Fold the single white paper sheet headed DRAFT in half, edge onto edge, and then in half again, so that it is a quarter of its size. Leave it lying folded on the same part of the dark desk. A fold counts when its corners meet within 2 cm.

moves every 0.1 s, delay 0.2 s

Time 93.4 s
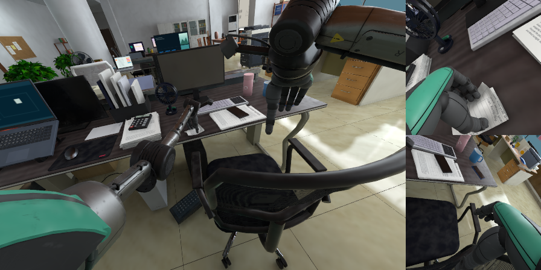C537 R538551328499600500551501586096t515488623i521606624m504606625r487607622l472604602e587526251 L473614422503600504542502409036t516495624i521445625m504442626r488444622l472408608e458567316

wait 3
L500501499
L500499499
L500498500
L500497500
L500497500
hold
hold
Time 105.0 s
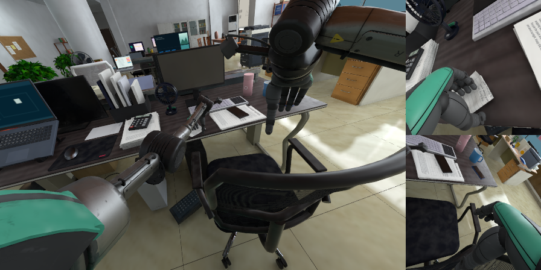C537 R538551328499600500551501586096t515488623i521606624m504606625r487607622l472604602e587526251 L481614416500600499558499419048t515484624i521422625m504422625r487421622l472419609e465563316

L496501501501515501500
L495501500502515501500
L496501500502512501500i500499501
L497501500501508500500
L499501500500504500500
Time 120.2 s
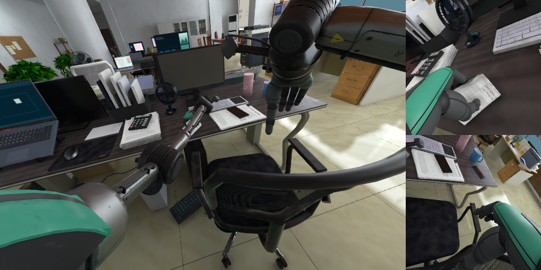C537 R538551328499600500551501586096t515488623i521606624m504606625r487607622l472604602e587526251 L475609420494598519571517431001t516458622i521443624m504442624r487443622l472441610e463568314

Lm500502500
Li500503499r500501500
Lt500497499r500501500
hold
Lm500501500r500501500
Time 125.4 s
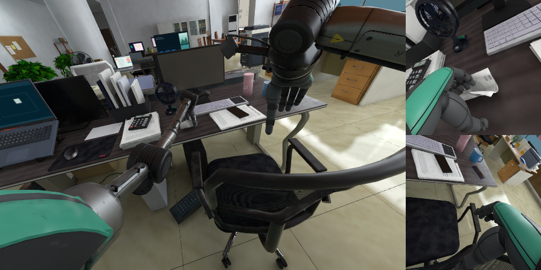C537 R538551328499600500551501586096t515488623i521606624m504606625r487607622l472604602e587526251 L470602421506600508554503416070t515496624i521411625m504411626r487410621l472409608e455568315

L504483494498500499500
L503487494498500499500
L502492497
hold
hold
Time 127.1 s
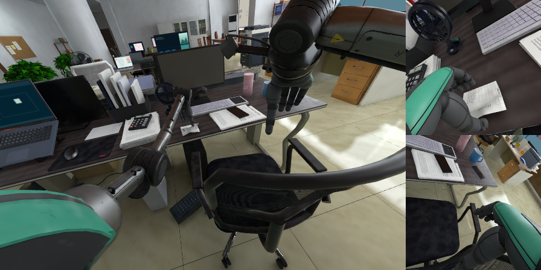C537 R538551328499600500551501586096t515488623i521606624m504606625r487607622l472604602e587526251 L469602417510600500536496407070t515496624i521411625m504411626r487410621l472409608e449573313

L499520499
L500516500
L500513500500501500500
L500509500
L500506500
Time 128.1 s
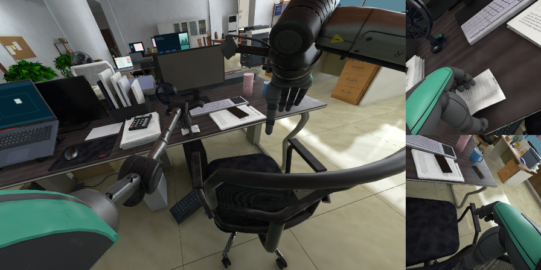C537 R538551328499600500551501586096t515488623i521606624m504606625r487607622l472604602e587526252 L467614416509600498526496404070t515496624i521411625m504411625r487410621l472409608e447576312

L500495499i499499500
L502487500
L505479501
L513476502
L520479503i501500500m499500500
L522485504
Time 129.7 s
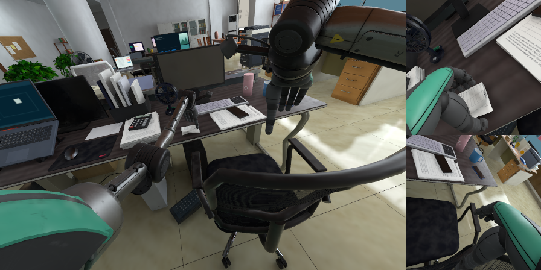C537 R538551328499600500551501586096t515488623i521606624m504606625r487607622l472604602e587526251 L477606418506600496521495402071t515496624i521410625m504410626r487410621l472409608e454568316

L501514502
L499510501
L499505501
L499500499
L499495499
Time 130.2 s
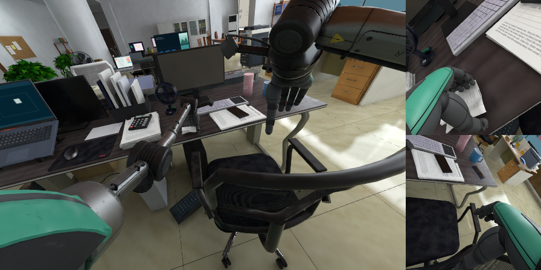C537 R538551328499600500551501586096t515488623i521606624m504606625r487607622l472604602e587526251 L478613419504600496515495401070t515496624i521411625m504411625r487410621l472409608e456567316

L495486498i499500500
L489477497m501500500
L476477494
L466483492
L465490493
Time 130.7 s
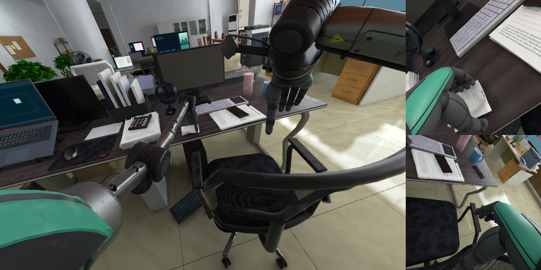C537 R538551328499600499551501586096t515488623i521606624m504606625r487607622l472604602e587526251 L475607418504600496516495401071t515496624i521410625m504410626r487410621l472409608e451569315

L473494495m499500500
L485497497
hold
hold
hold
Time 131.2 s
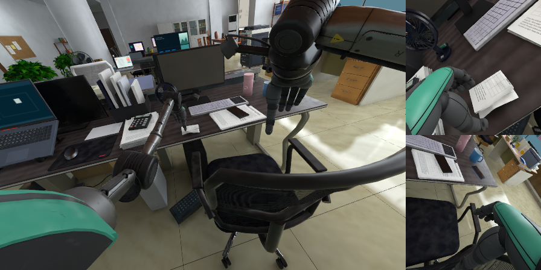C537 R538551328499600500551501586096t515488623i521606624m504606625r487607622l472604602e587526251 L462603416504600495515495401071t515496624i520410625m504410626r487410621l472409608e444573313

L499505500
L498512501
L497518501
L496521501
L497518501
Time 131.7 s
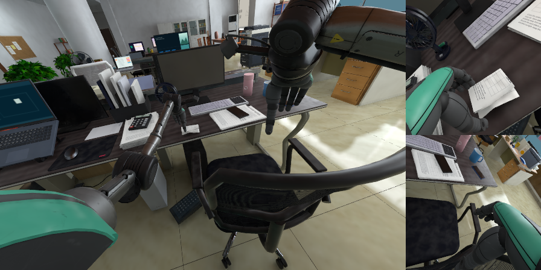C537 R538551328499600500551501586096t515488623i521606624m504606625r487607622l472604602e587526251 L461608416504600495516495401071t515496624i520410625m504410626r487410621l472409608e444574313

L499514501
L501508501
L501505499
L502503494i501500500
L503503489500499499500m501500500
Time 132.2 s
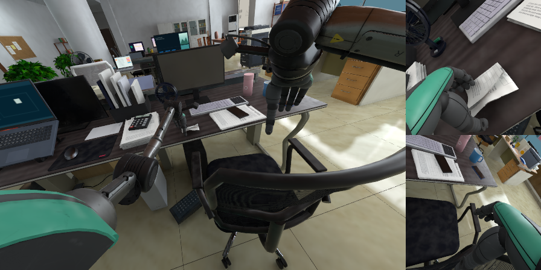C537 R538551328499600500551501586096t515488623i521606624m504606625r487607622l472604602e587526251 L460614417504600496516495401070t515496624i520410625m504411625r487410621l472409608e444575312

L506503482499497499500
L507502476499496500500i500501500
L508502474499496500500
L507502476499496500500
L506502481498497500500
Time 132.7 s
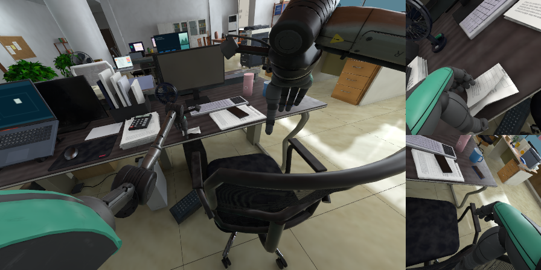C537 R538551328499600500551501586096t515488623i521606624m504606625r487607622l472604602e587526251 L463614408504600497520496402071t515496624i521410625m504410625r487410621l472409608e441584306

L504502487498498499500m500502500
L502502493m500502501
L501502497499499500500
hold
hold
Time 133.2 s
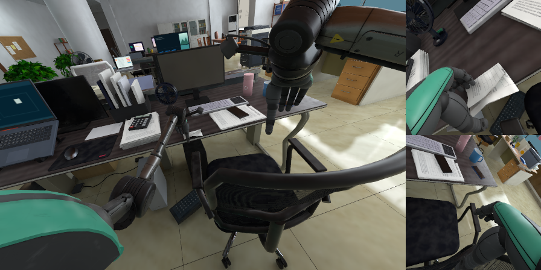C537 R538551328499600500551501586096t515488623i521606624m504606625r487607622l472604602e587526251 L465614402505600497524496403071t515496624i521411625m504410625r487410621l472409608e440587302

Lm499502500
L500502499t500496500i500504500m499504500r500503500l500503501
L500499499t500491500i500509500m500509500r500509500l500508501
L500494500t500487500i500513500m500512500r500512500l500512500
L500485502t500488500i500512500m500512500r500512500l500511500
L501476502t500498500i500501500m500501500r500506500l500504499
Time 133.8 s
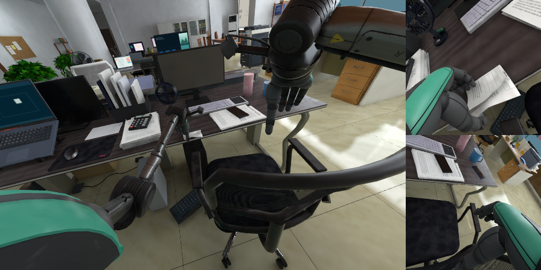C537 R538551328499600500551501586096t515488623i521606624m504606625r487607622l472604602e587526251 L465613402504600496524495403054t515488624i521419625m504418625r487418622l472417610e440587303

L502474500503500501500t500494500i500503500m500501500r500505500l500504500
L504477497507500502500t501489498i500505499m500502499r500504500l500504500
L505487494512500504500t500499500i500502500m500502500r500501500l500501500
L506495491516500506500t500501500i500500501r500501500l500501500e486516482
L506500489517499506500t500499500i500501500m500501500r500499500l500499500
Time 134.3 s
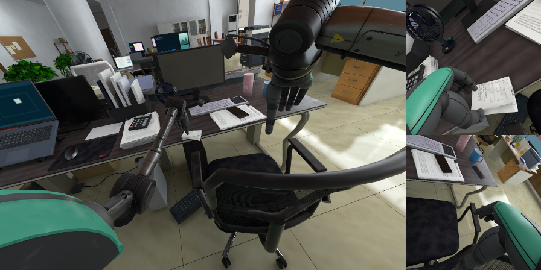C537 R538551328499600500551501586096t515488623i521606624m504606625r487607622l472604602e587526251 L466602402501600506524505403035t515476623i521427625m504424625r487427622l472425609e440587302

L506501488518499506500t500501500i500501500m500502500
L507502489518500506500t500499500i500502500m500501500
L507503489518500506500t500502500i500499500m500502500
L506505490518500505500
L506508490518500505500
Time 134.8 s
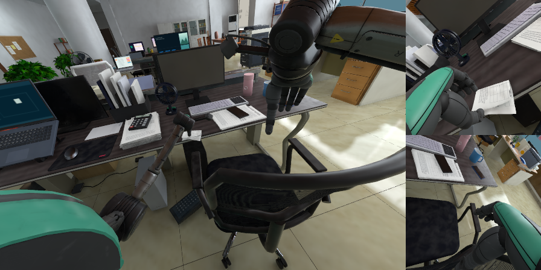C537 R538551328499600500551501586096t515488623i521606624m504606625r487607622l472604602e587526251 L469603397490592538522539411037t515478624i521428625m504425625r487426622l472424609e433596290

L506509491518500505500
L506510491518500505500
L505511492518500504500
L505511493519500504500
L504512494519500505500
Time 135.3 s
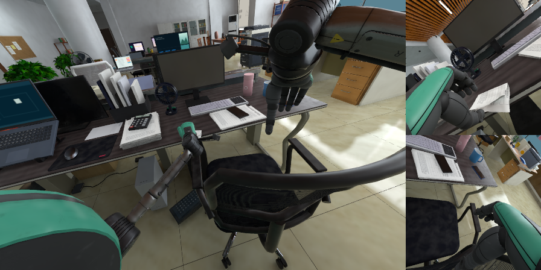C537 R538551328499600500551501586096t515488623i521606624m504606625r487607622l472604602e587526251 L472607394484574565518567428038t515479624i521426625m504427625r487426622l472424609e430601279

L504512495518500505500
L502510497514500504500
L501507498510500503500
L501503499
L500500500502500500500
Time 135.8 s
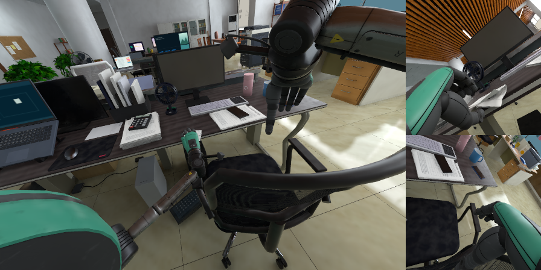C537 R538551328499600500551501586096t515488623i521606624m504606625r487607622l472604602e587526251 L474611392479551584512586451038t515480624i521426625m504427625r487426622l472424609e430603275

L500499500
hold
Lt500498500i500502500m500502500r500503500l500503500
L500498500497500499500t500493500i500508500m500508500r500508500l500509500
L500496501493500497500t500495500i500506500m500505500r500505500l500505500
L500493503489500495500t500496500i500502500m500501500r500504500l501504500
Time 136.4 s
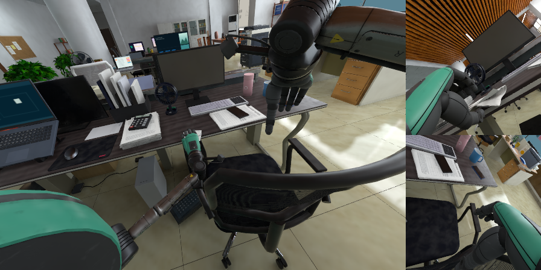C537 R538551328499600500551501586096t515488623i521606624m504606625r487607622l472604602e587526251 L474611392479551584512586451036t515479624i521428625m504428625r487428622l472426609e430603275

L501491503485500494500t500501500i500501500m500501500r500502500l501502500
L502491503483500494500t500498500i500504500m500504500r500505500l500504500
L502492504483500493500
L502492505483500493500t500497500i500504500m500504500
L502492506483501494500t500497500e505493518
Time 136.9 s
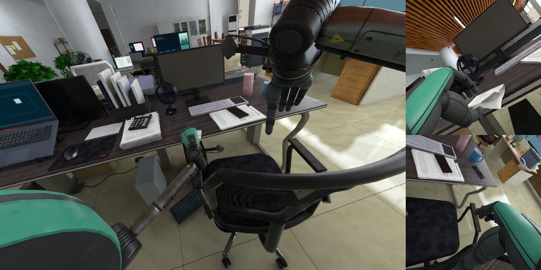C537 R538551328499600500551501586096t515488623i521606624m504606625r487607622l472604602e587526251 L474609393485571569520571432024t515474624i521435625m504434625r487436622l472434609e433603277

L503492507483501495500
L503492508482501495500t500501500
L504493508482501495500t500497500i500503500m500501500
L503493508482501495500t500499500i500501500
L503493508482501496500i500501500
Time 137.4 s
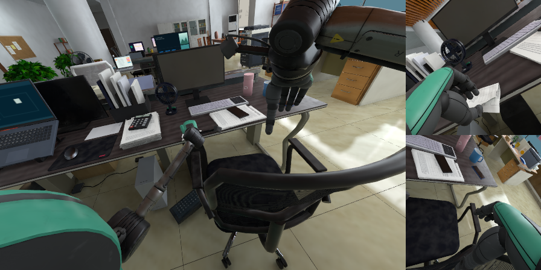C537 R538551328499600500551501586096t515488623i521606624m504606625r487607622l472604602e587526251 L476606396494590543525543413019t515471624i521437625m504437625r487437622l472435609e438599288

L504494508482501496500t500495499i500502499m500502500
L504496508483501495500t499499500i500499500m500499500
L503498509483501495500m500499500
L503499509483501495500
L503499508483501496500
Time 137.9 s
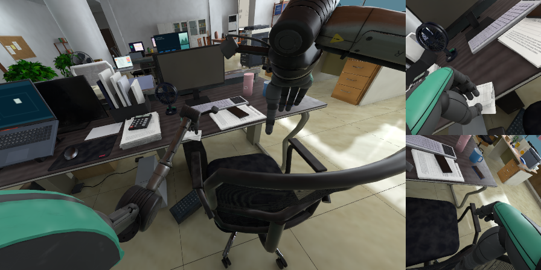C537 R538551328499600500551501586096t515488623i521606624m504606625r487607622l472604602e587526251 L478604399502599512525511404014t515467624i521439625m504438625r487437622l472435609e447590300

L502500507486501497500
L502499505491500497500
L501499502496500498500
hold
hold
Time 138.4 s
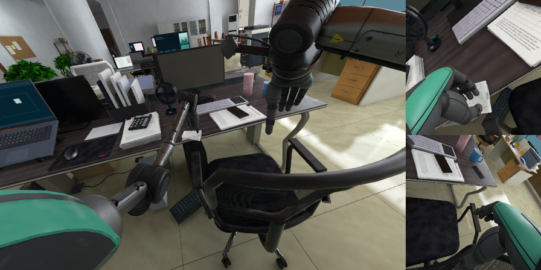C537 R538551328499600500551501586096t515488623i521606624m504606625r487607622l472604602e587526251 L480603402509599488524486404016t515468624i521438625m504437625r487437622l472435609e452580309

hold
L498501499503501501500t500504500i500496500m500497500r500496500l500497500
L495501497506502501500m500496500
L492501494511504502500
L490502493515505502500
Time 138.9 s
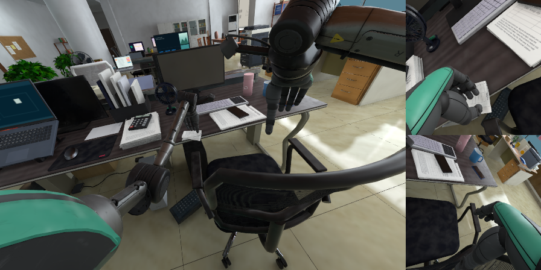C537 R538551328499600500551501586096t515488623i521606624m504606625r487607622l472604602e587526251 L479604401508599492522490403021t515471624i521435625m504435625r487434622l472433609e451582307

L489503492516506502500
L489502492516506502500
L489502492516507502500
L489504492516507502500
L489505493516506502500
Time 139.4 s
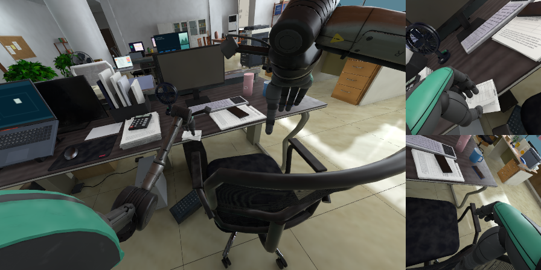C537 R538551328499600500551501586096t515488623i521606624m504606625r487607622l472604602e587526251 L474605398505598519511519402023t515472624i521434625m504434625r487433622l472432609e439594294

L489508493516506502500
L490513495516506501500
L491518497516506500500
L494519498517504500500
L497518498517502500500
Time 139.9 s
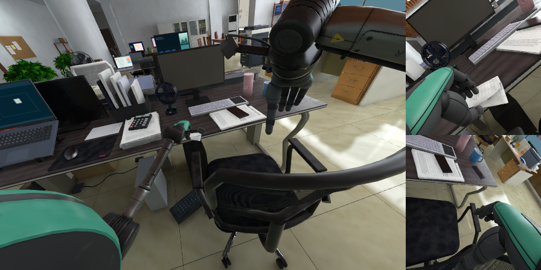C537 R538551328499600500551501586096t515488623i521606624m504606625r487607622l472604602e587526251 L468610397506588546500546411023t515472624i521434625m504434625r487433622l472432609e428601279

L499516498516500499500
L500513499514500499500
L500510499510500500500
L500506500506500500500
L500503500
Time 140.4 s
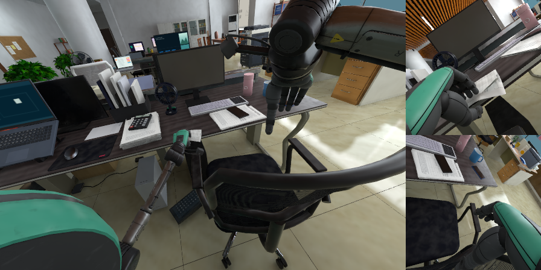C537 R538551328499600500551501586096t515488623i521606624m504606625r487607622l472604602e587526251 L467617397508573567499568426023t515472624i521434625m504434625r487433622l472432609e434607267

hold
hold
Lt504497501
Lt504493499
Lt503490498
Lt502489497
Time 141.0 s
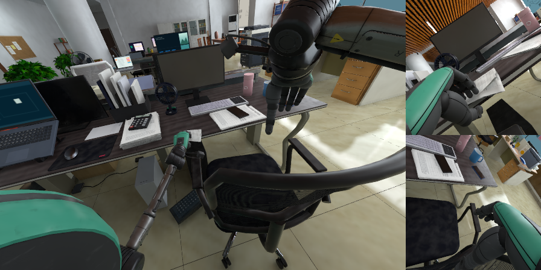C537 R538551328499600500551501586096t515488623i521606624m504606625r487607622l472604602e587526251 L467618397508572569499569428022t517471624i521434625m504433625r487433622l472432609e436607266

Lt501491498
Lt501492498
Lt501493498
Lt501493498
Lt501493498
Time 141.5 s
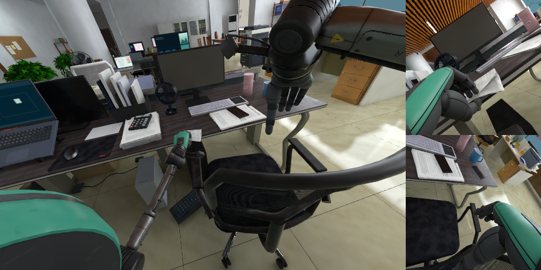C537 R538551328499600500551501586096t515488623i521606624m504606625r487607622l472604602e587526251 L468618397508572569499569428008t519457621i521434625m504433625r487433622l472432609e436607266

Lt501493498
Lt501493498
Lt501493497
Lt501493497
hold
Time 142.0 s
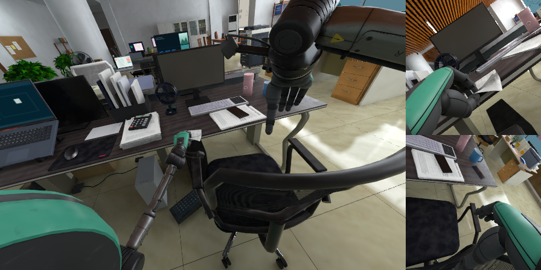C537 R538551328499600500551501586096t515488623i521606624m504606625r487607622l472604602e587526251 L468618397508572569499569428001t521448619i521433626m504433625r487433622l472432609e436607266

hold
hold
L500499501497500500500
L500498501492500500500
L500496502487500501500e475488521
L500495503483501501500e474484527
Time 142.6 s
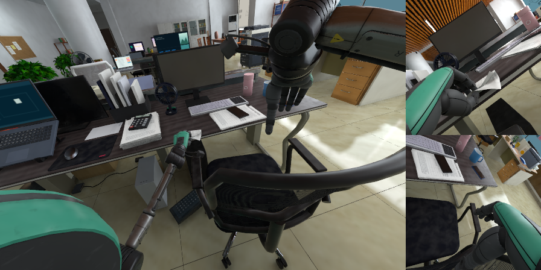C537 R538551328499600500551501586096t515488623i521606624m504606625r487607622l472604602e587526251 L468618397507577564499564423000t521446618i521431626m504433625r487433622l472432609e433606268

L499495503481501501500e480482529
L499495503480501501500
L500495503480501502500
L500496504480501502500
L500496505480501501500
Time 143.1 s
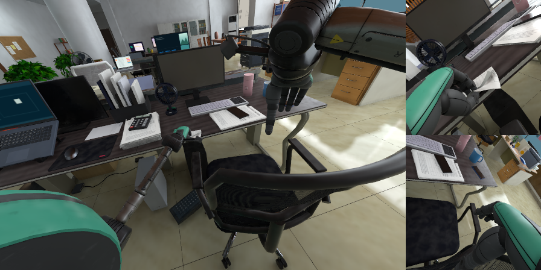C537 R538551328499600500551501586096t515488623i521606624m504606625r487607622l472604602e587526251 L468616398506593537497537407000t521446618i521431626m504433625r487433622l472432609e425598283

L500496505480501500500
L500497505480501501500
L500498505481501501500
L500498505481500501500
L500498505481500501500
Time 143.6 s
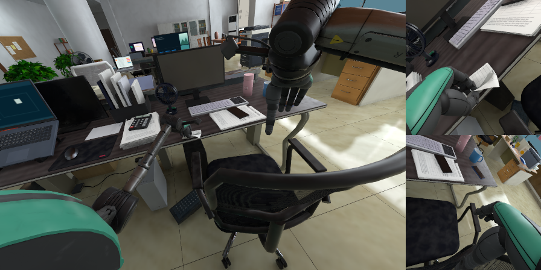C537 R538551328499600500551501586096t515488623i521606624m504606625r487607622l472604602e587526251 L467614399504600503494503400000t521446618i521432626m504433625r487433622l472432609e430588298

L501499504484501501500
L501500502489501500500
L500501501495500500500
hold
hold
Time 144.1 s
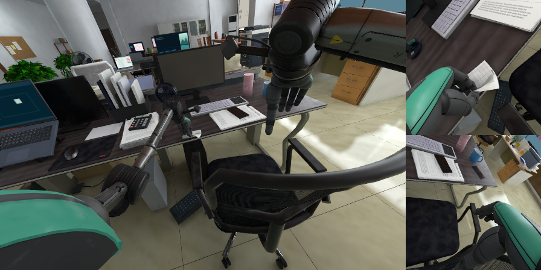C537 R538551328499600500551501586096t515488623i521606624m504606625r487607622l472604602e587526251 L467613400503598479494479402000t521446618i521432626m504434625r487433622l472432609e437580308

Lt495510505
Lt497509504
Lt498508503
L500500500500500500500t500506501
Lt500506501
Lt499506501
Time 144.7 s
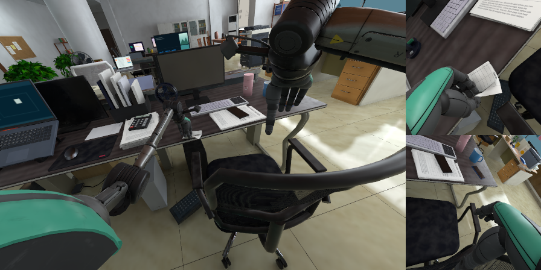C537 R538551328499600500551501586096t515488623i521606624m504606625r487607622l472604602e587526251 L467613400503598479494479402007t518455622i521434625m504434625r487433622l472432609e437580308

Lt499506501
Lt499506500
Lt499506500
Lt499507500
L500500500t498508501
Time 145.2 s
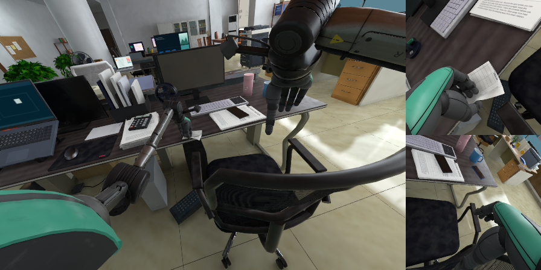C537 R538551328499600500551501586096t515488623i521606624m504606625r487607622l472604602e587526251 L467613400503598479494479402016t517465623i521434625m504434625r487433622l472432609e437580308

Lt498509501
Lt499507500
Lt499505500
L500499500t500502500
L500495500501500500500
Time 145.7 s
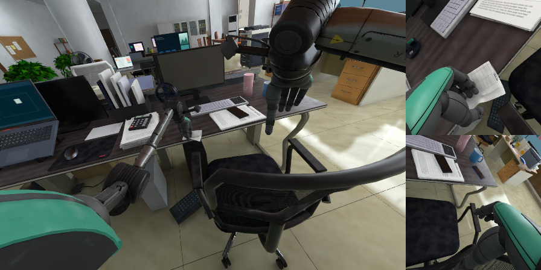C537 R538551328499600500551501586096t515488623i521606624m504606625r487607622l472604602e587526251 L467613400503598479494479402027t515476624i521434625m504434625r487433622l472432609e437580308

L502488500503500500500
L508481499506500500500
L514476498508499499500
L516479498508499499500
L514485499506500499500
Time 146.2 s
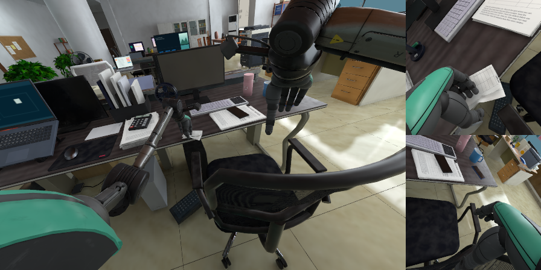C537 R538551328499600500551501586096t515488623i521606624m504606625r487607622l472604602e587526251 L470608400503599485494485401029t515478624i521434625m504434625r487433622l472432609e436581307

L509493500503500499500
L503497500
hold
hold
L500501498504500500500i500495500m500495500r500495500l500494500
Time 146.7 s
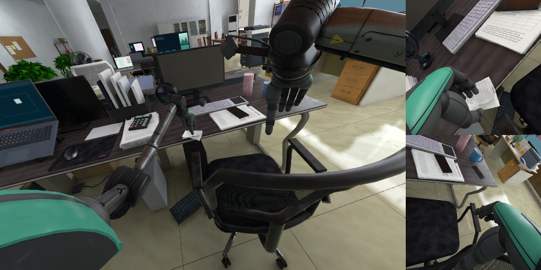C537 R538551328499600500551501586096t515488623i521606624m504606625r487607622l472604602e587526251 L474603400505600492494493400029t515478624i521434625m504434625r487433622l472432609e437581307

L501502497508500500500t500506500i500489500m500489500r500489500l500489500
L502504495512501500500t500507500i500489500m500489500r500489500l501489500
L502505494515501500500
L502506493517501500500i500497500l500497500
L502506492518500499500
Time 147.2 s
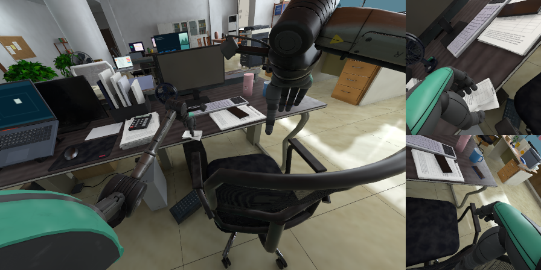C537 R538551328499600500551501586096t515488623i521606624m504606625r487607622l472604602e587526251 L475604398505600508493509401046t515483624i521423625m504422625r487422622l473420609e432587300

L503507492518500499500
L503507493517501499500
L502507494517501499500
L502508495518500499500
L502508497518499499500
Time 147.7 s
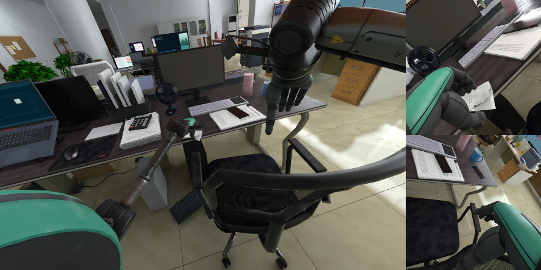C537 R538551328499600500551501586096t515488623i521606624m504606625r487607622l472604602e587526251 L477607396507592539493540408048t515484624i521422625m504422625r487421622l472419609e426596286

L502508498518499499500
L501509498517499499500
L501510498517500498500
L501509498518500498500
L501508499518499499500e537515473
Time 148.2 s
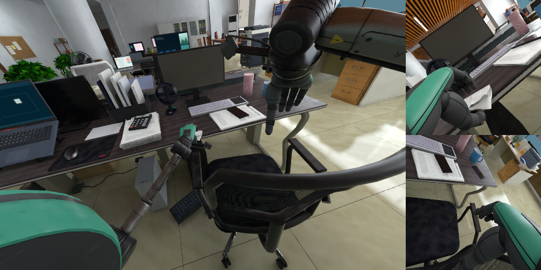C537 R538551328499600500551501586096t515488623i521606624m504606625r487607622l472604602e587526251 L477611396509574566496567426048t515484624i521422625m504422625r487421622l472419609e431604272

L501507499516499499500
L499503502514499499500
L500506500511500499500
L502509498509500500500
L504508496507500500500
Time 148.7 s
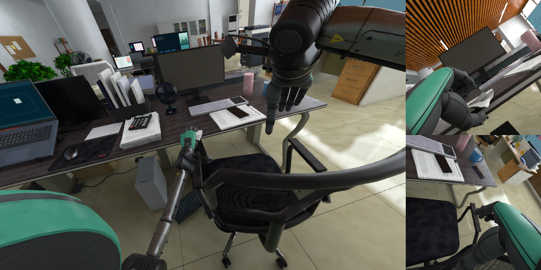C537 R538551328499600500551501586096t515488623i521606624m504606625r487607622l472604602e587526251 L477612397510553584499585447048t515484624i521422625m504422625r487421622l472419609e460609261

L504503498
hold
hold
hold
L500499499501500500500
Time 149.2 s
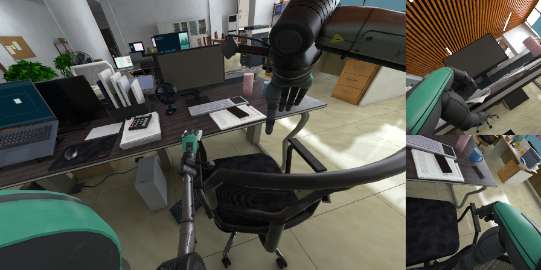C537 R538551328499600500551501586096t515488623i521606624m504606625r487607622l472604602e587526251 L478615396510548587499588452048t515484624i521422625m504422625r487421622l472419609e475604260

hold
hold
L500500499
L501500498e497502498
L501500498e495502497
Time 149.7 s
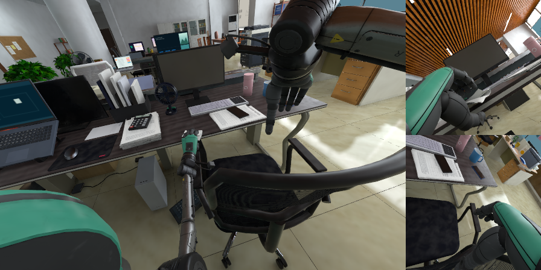C537 R538551328499600500551501586096t515488623i521606624m504606625r487607622l472604602e587526251 L478614396510547588499588453048t515484624i521422625m504422625r487421622l472419609e476604260

hold
L500500499
hold
hold
Lt503496500i500503500m500502500r500503500l500501500
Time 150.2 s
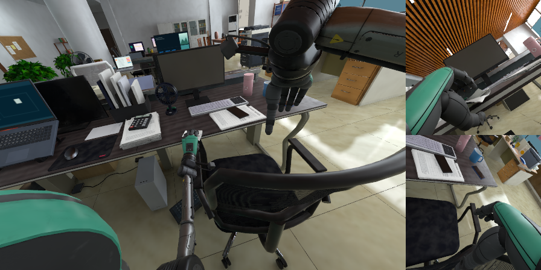C537 R538551328499600500551501586096t515488623i521606624m504606625r487607622l472604602e587526251 L478615396510547588499588453048t515484624i521422625m504422625r487421622l472419609e475605259

Lt502494501m500502501r499503500l500504500
Lt501490500m500502501r499503500
Lt501490500i500502501m500503501r500503500l500504500
Lt501490499i500502500m500503500r500503500l500503500
Lt501490499i500503501m500504500r500503500l500503500
Lt501490498i500504500m500504500r500503500
